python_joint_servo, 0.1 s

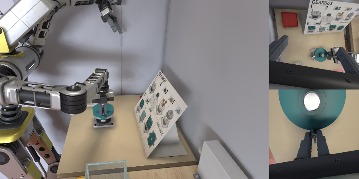R joints 86 18 -93 95 -94 86 -24, 424 -24 103, 0 0 -100, 98 19 0, 13. L joints 154 -16 135 77 63 85 -52, 519 241 475, 45 -36 -81, -32 -92 24, 110. Torso joints 451. Base. Camera 455 -898 655, 13 89 -43, 99 -14 3
right.servo_j([1.495, 0.322, -1.619, 1.653, -1.647, 1.508, -0.424])
right.gripper.move(0.013)
left.servo_j([2.690, -0.279, 2.364, 1.341, 1.105, 1.475, -0.908])
left.gripper.move(0.110)
torso.move(0.451)
base.move(0.000, 0.000, 0.000)

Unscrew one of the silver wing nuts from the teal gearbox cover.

right.servo_j([1.504, 0.322, -1.626, 1.656, -1.642, 1.504, -0.837])
right.gripper.move(0.000)
